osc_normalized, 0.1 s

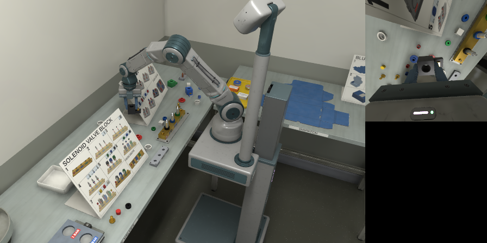R 571 59 182, 1 1 -100, -88 -48 -1, 40. Base. Camera -262 1230 1148, 33 -73 -60, -91 -42 1

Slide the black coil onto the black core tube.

[-0.165, -0.082, -0.026, -0.002, -0.001, -0.123, 0.49, 0.000, 0.000, 0.000]
